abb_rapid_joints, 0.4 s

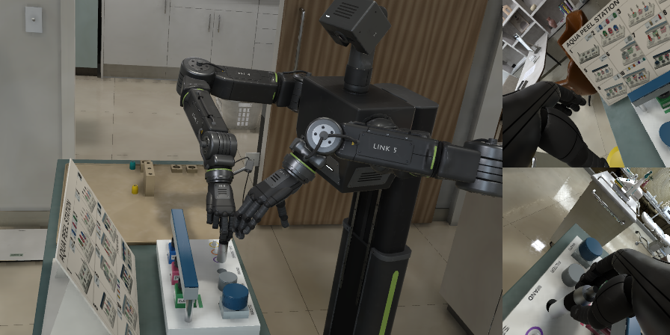R joints 97 17 -106 106 82 -39 17, 418 107 135, -1 -1 -100, 22 98 -1, 15, tips 12 25 104, 20 53 106, 6 51 105, -8 36 47, -18 35 43. L joints -2 106 15 123 86 -62 42, 453 345 289, 0 0 -100, -100 0 0, 81, tips 13 10 103, 18 -89 104, 3 -90 105, -11 -90 102, -24 -88 86. Torso joints 782. Base. Camera 941 1240 836, -42 -82 -39, -91 41 11
T_ROB_R: MoveAbsJ [96.9,16.5,-106.3,106.2,82.4,-38.8,16.8], vmax, fine, tool0;
T_ROB_R: g_MoveTo 14.7;
T_ROB_R: Set_thumb [11.8,24.6,104.4];
T_ROB_R: Set_index [20.3,52.6,105.7];
T_ROB_R: Set_middle [5.7,51.0,104.8];
T_ROB_R: Set_ring [-8.5,36.3,46.9];
T_ROB_R: Set_little [-18.1,34.9,43.0];
T_ROB_L: MoveAbsJ [-2.4,105.6,14.9,123.4,86.0,-62.2,41.7], vmax, fine, tool0;
T_ROB_L: g_MoveTo 80.6;
T_ROB_L: Set_thumb [12.6,10.3,103.3];
T_ROB_L: Set_index [17.7,-89.0,104.3];
T_ROB_L: Set_middle [3.3,-89.5,105.3];
T_ROB_L: Set_ring [-10.6,-90.1,102.1];
T_ROB_L: Set_little [-23.7,-87.9,85.7];
Set_torso [782.1];
Set_base [0.0,0.0,0.0];

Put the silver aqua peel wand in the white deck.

T_ROB_R: MoveAbsJ [95.3,13.7,-106.8,103.3,80.3,-37.8,17.8], vmax, fine, tool0;
T_ROB_R: g_MoveTo 0.5;
T_ROB_R: Set_thumb [14.8,34.5,101.4];
T_ROB_R: Set_index [18.3,44.6,102.7];
T_ROB_R: Set_middle [5.6,48.4,103.7];
T_ROB_R: Set_ring [-8.6,36.1,46.6];
T_ROB_R: Set_little [-17.6,34.1,43.7];
T_ROB_L: MoveAbsJ [-2.4,105.5,14.9,123.3,86.2,-62.2,41.6], vmax, fine, tool0;
Set_base [0.1,0.1,0.0];
